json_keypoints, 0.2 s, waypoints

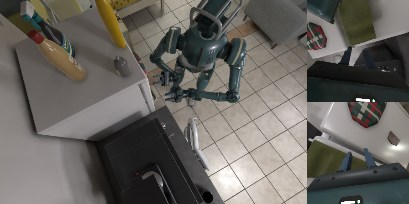R 329 -271 222, 55 -68 48, -79 -23 57, 36. L 416 -158 153, 51 -84 22, 59 15 -79, 36. Camera 785 -70 1215, -27 -16 -95, -29 95 -7
{"right": {"points": [263.3, -189.4, 164.1, 351.3, -264.7, 206.1, 307.2, -277.6, 238.2]}, "left": {"points": [355.0, -57.5, 127.3, 432.2, -153.4, 131.3, 399.1, -162.0, 175.4]}}

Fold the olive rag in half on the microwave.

{"right": {"points": [251.3, -206.0, 124.1, 340.1, -283.9, 159.2, 303.1, -287.0, 201.2]}, "left": {"points": [342.0, -85.3, 92.7, 424.4, -176.2, 103.8, 397.9, -177.1, 152.8]}}
